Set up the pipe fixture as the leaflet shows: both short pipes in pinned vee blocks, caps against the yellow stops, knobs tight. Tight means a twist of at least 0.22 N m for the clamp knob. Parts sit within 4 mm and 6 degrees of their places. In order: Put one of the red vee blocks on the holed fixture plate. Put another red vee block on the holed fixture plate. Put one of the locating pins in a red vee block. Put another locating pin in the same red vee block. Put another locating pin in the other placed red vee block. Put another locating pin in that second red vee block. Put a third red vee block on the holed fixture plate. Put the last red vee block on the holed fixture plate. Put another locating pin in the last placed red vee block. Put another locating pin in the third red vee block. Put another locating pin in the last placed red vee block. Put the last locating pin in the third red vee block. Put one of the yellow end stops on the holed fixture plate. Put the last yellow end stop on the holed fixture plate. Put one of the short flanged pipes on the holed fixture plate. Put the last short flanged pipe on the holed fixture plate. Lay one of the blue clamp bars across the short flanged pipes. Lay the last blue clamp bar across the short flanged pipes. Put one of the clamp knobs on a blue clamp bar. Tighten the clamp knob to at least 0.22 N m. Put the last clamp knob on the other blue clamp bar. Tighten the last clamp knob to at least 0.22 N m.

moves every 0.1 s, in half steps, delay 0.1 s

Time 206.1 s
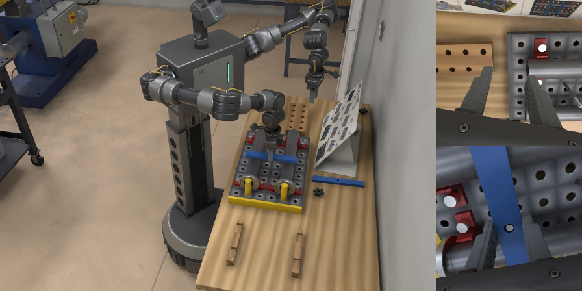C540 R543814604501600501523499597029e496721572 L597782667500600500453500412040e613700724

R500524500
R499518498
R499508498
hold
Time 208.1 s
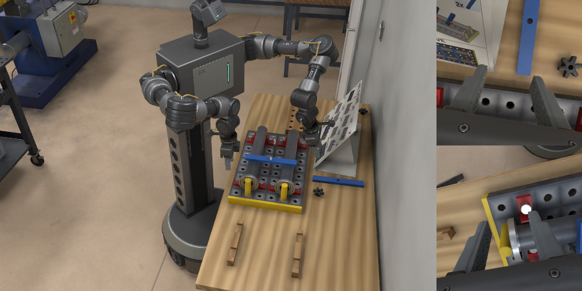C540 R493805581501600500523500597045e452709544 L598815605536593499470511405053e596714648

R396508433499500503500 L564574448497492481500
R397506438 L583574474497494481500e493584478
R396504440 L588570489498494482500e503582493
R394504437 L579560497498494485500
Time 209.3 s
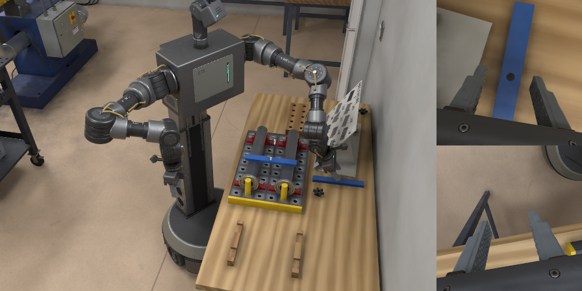C540 R444808551501600500523500597045e388718544 L619835597551586501479514403053e593738642

hold
hold
hold
L500520500
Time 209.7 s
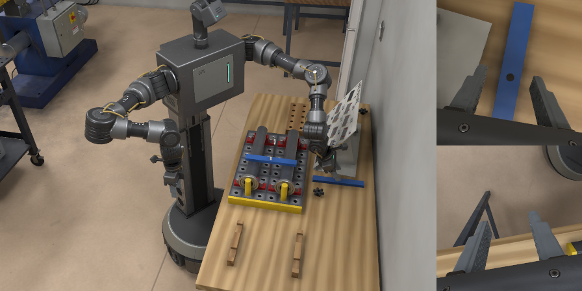C540 R444808551500600500523500597045e388718544 L619835597551586501479514403053e593737642

L502542499e494538499
L502552499e498554504
L503540501e498540504
L503522501e498522501
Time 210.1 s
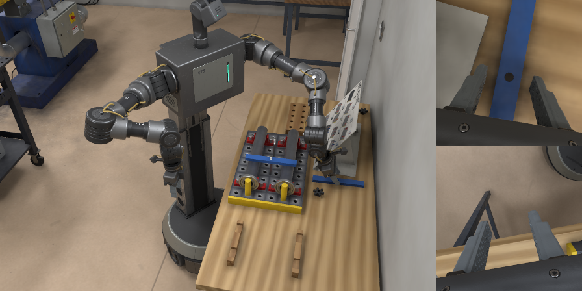C540 R444808551500600500523500597045e388718544 L619843597551586502479514403053e592745642

L500506500
hold
L498498501500500500460
L500500500500498500460
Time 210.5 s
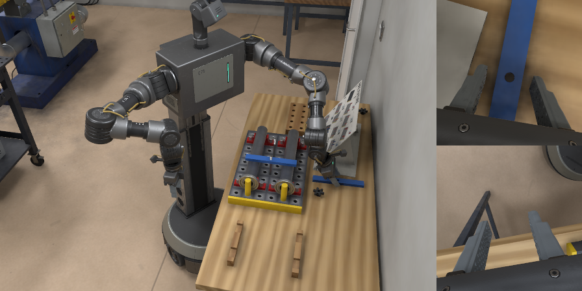C540 R444808551500600500523500597045e388718544 L619844597551586501479514403053e592746642

L500500500500498500460
L500500500500500500462
hold
hold
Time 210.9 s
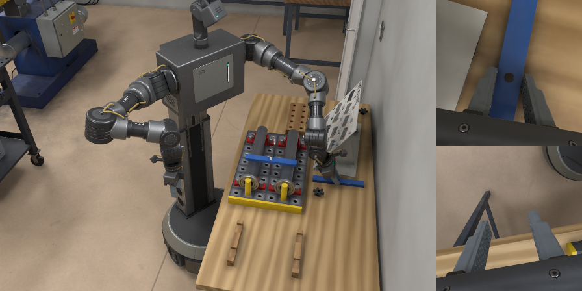C540 R444808551500600500523500597045e388718544 L619844597551586501479514403030e592746642

L500498500
L500482500
L500464500
L500454500
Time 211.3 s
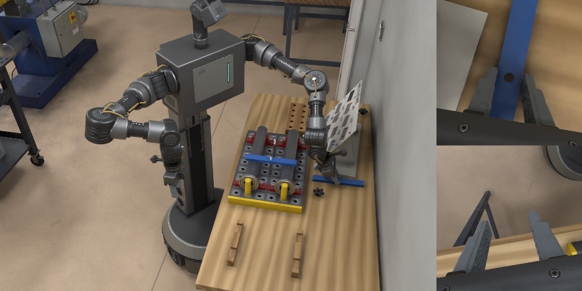C540 R444808551500600500523500597045e388718544 L619841597551586501479514403030e593744643

L500456500
L501472502
L500486500
hold
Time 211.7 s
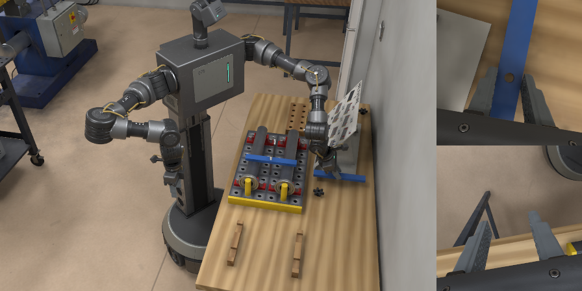C540 R444808551500600500523500597045e388718544 L619835597551586501479514403030e594740643

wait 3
L498498501
hold
hold
L486470504497500499500
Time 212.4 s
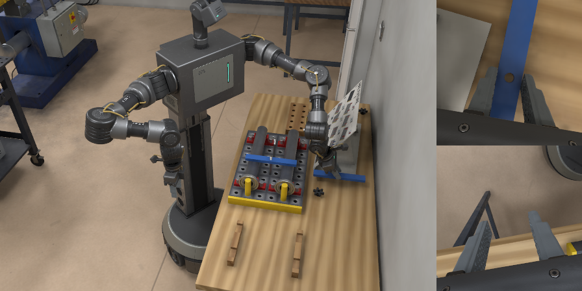C540 R444808551500600500523500597045e388718544 L619835597551586501479514403030e594740643

L472442508
L457410511496500500500e507422507
L446398515497500502500e498398504
L434394518495500503500e486384500
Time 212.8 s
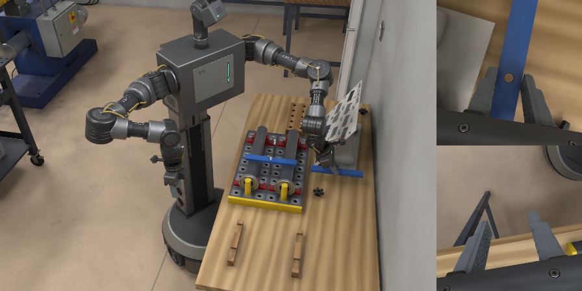C540 R444808551500600500523500597045e388718544 L614824598551586499479512403030e595728645

L424402522495500503500e471382495
L408424527497500502500e460398490
L397444532497500502500e449416480
L388466540497502502500e441432474
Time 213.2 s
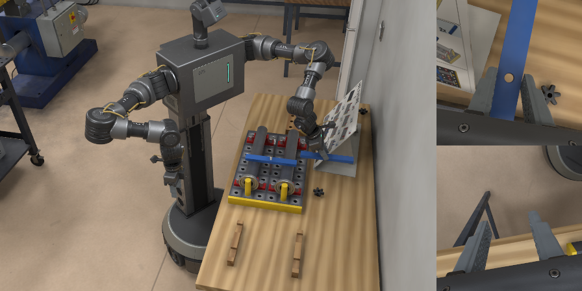C540 R444808551500600500523500597045e388718544 L601808601550587496478508403030e591712644

L386476548497502502500e437440471
L390480562497500502500e442452475
L396480571495500503500e436450477
L403484578e425452474
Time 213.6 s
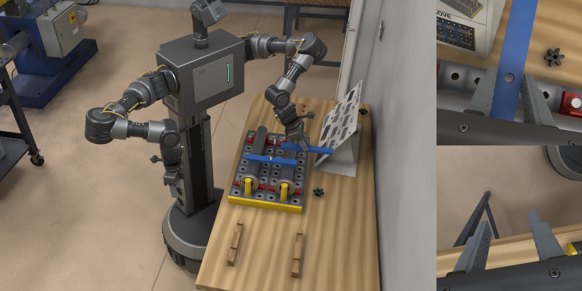C540 R444808551500600500523500597045e388718544 L580803610549587493477505403030e580700639

L405488581497500502500e416460468
L403496583497500502500e412480461
L409502577497500502500e407496457
L429518559e416516456
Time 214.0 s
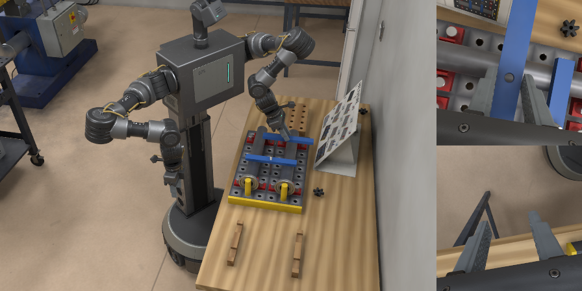C540 R444808551500600500523500597045e388718544 L559801627547587489477500403030e561693631

L451528543498500501500
L474524523
hold
hold
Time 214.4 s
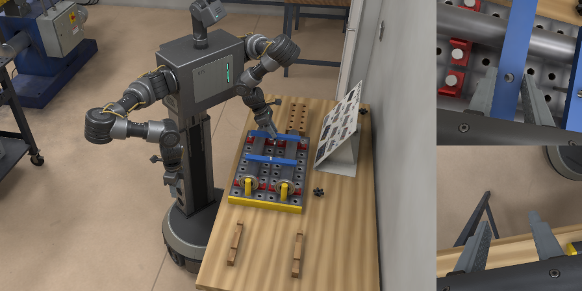C540 R444808551500600500523500597045e388718544 L551805633547587488477499403030e552697626

hold
hold
L500504500
L500512500
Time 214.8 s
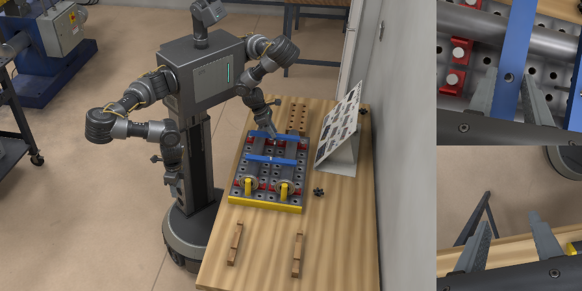C540 R444808551500600500523500597045e388718544 L551805634547588488477499403030e552698626

L500516500
L500514500
L500508500
hold
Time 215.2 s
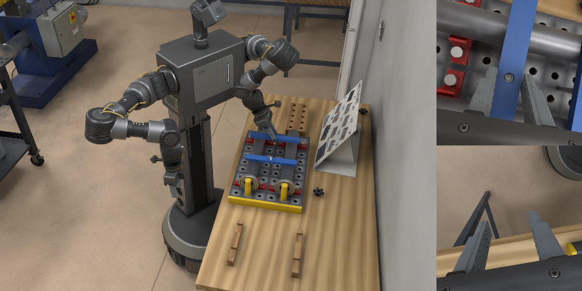C540 R444808551500600500523500597045e388718544 L551808634547587488477499403030e552701624

hold
hold
L500510500
L500522500
L500530500
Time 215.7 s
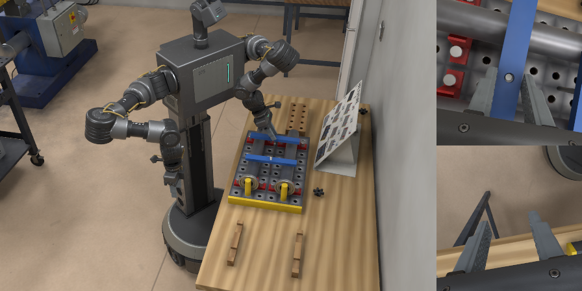C540 R444808551500600500523500597045e388718544 L551809634547588488477499403030e552703624

L500528500
L500522500
L497516499
L497508499
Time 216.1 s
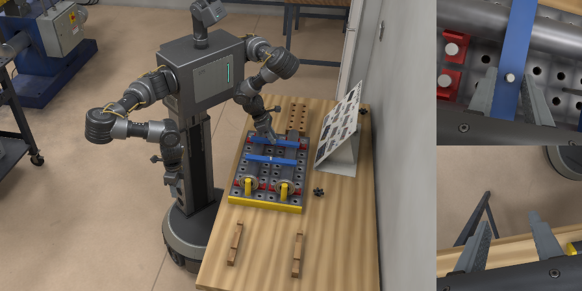C540 R444808551500600500523500597045e388718544 L551814634547588488477499403030e552708622

hold
L498504501
hold
hold
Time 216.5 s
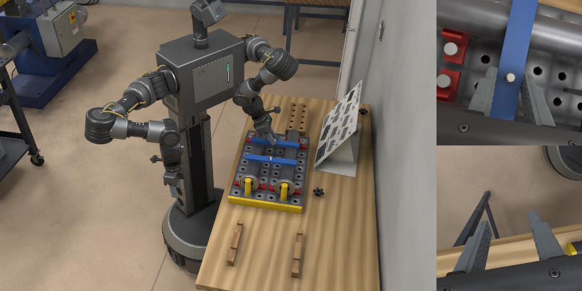C540 R444808551500600500523500597045e388718544 L551815633548587488477500403030e551709622

L498504501499500503516
hold
hold
hold
L500502500500500500500
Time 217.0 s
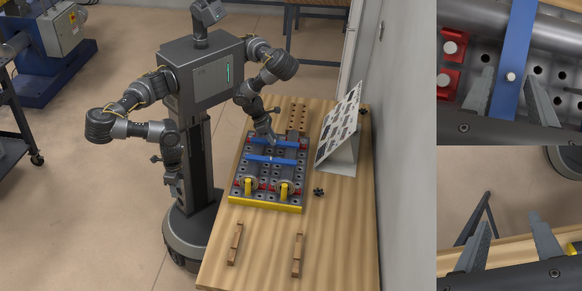C540 R444808551500600500523500597045e388718544 L551815634547588488477499403045e551709622

L500500500
L502486499500498500522
L506458498499494503500
L521446489502484506500
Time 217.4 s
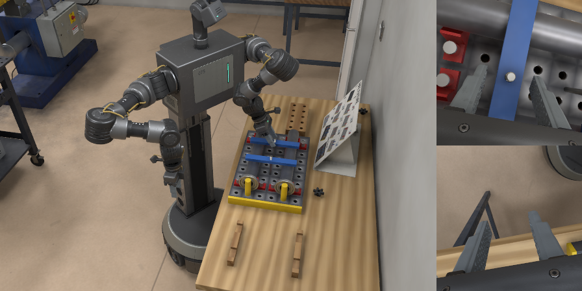C540 R444808551500600500523500597045e388718544 L551814633547588488478499403066e553706623

L543456475502472511500
L561476462501464513500
L571490455501460516500e604480564
L572498452501460516500
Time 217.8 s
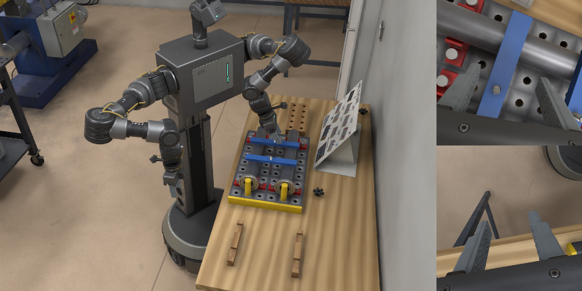C540 R444808551500600500523500597045e388718544 L559807628542591498496499400068e571697635

L567502448498460515500
L560508445498460515500
L557514440495460515500
L552522436495460515500
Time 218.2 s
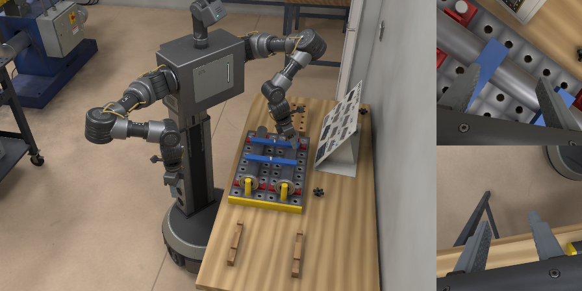C540 R444808551500600500523500597045e388718544 L570807620533594506520500402068e582699641

L545530433494460513500e532550506
L543536433494460513500e529562501
L540540437491460513500
L540546439491460513500
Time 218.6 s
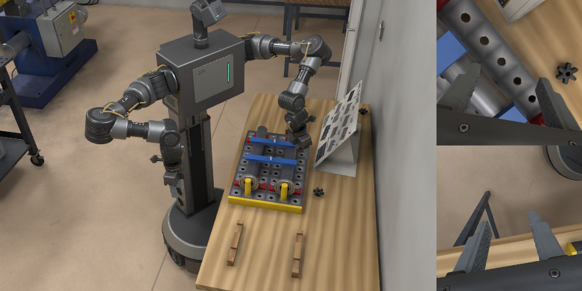C540 R444808551500600500523500597045e388718544 L581813605519597511548500413068e589711642

L538550440490460511500
L537554439489460512500
L533554436488460510500
L528554435488460510500
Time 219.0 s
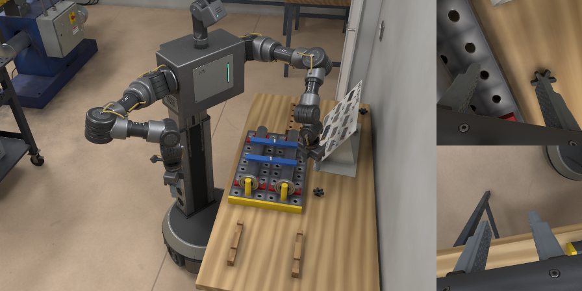C540 R444808551500600500523500597045e388718544 L588823594509599509570500429068e590724640

L521554432486460509500
L517550437488464507500
L512544448489470505500
L508532464492478503500
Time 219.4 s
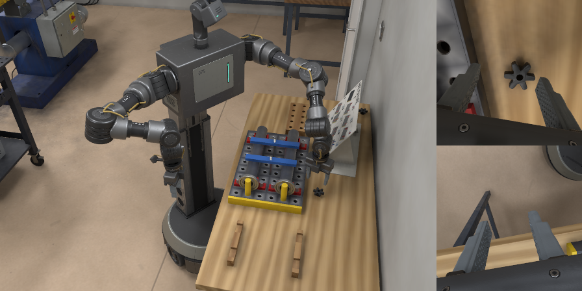C540 R444808551500600500523500597045e388718544 L593833582501600503586501449068e584736635

L504518481
hold
hold
hold
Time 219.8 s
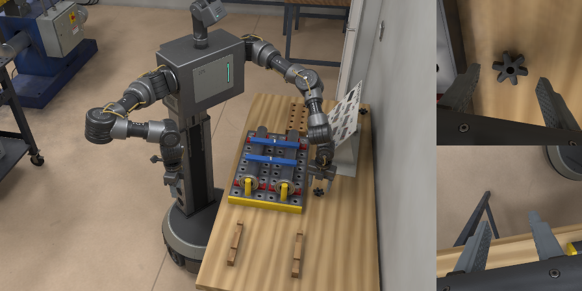C540 R444808551500600500523500597045e388718544 L594836578500600500589500455068e583739634

L500520500
L502542499
L500550500
L502540499
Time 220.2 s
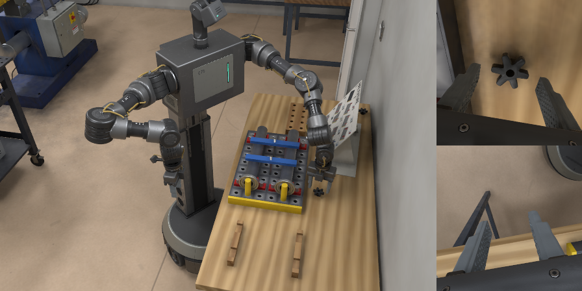C540 R444808551500600500523500597045e388718544 L594841578500600500589500455068e581744633

L501522502
hold
hold
L500500500498500501460
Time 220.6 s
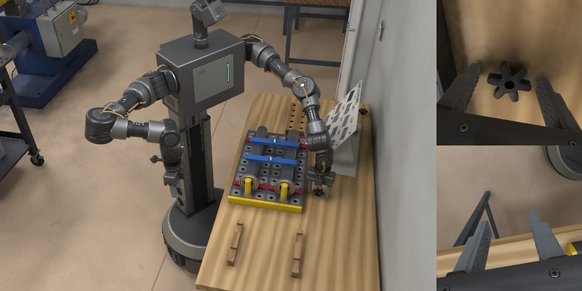C540 R444808551500600500523500597045e388718544 L594845579500600500589500455068e580746632

L500500500498500501460
L500500500500500500460
hold
L500500500500500500460
